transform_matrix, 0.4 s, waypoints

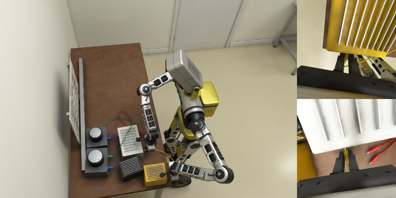R 327 156 50, 15 1 -99, 9 -100 0, 12. L 203 345 55, 5 -20 -98, 2 -98 21, 12. Base. Camera 508 894 1704, -13 -57 -81, -99 16 5
right matrix: 0.984 0.087 0.154 0.327 0.086 -0.996 0.014 0.156 0.155 0.000 -0.988 0.050; gripper: 0.012
left matrix: 0.998 0.020 0.055 0.203 0.031 -0.979 -0.204 0.345 0.050 0.205 -0.977 0.055; gripper: 0.012
base: 0.000 0.000 0.000

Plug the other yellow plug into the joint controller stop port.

right matrix: 0.984 0.087 0.154 0.328 0.086 -0.996 0.014 0.155 0.154 -0.001 -0.988 0.050; gripper: 0.000
left matrix: 0.997 0.011 0.074 0.208 0.027 -0.977 -0.210 0.339 0.070 0.211 -0.975 0.059; gripper: 0.000
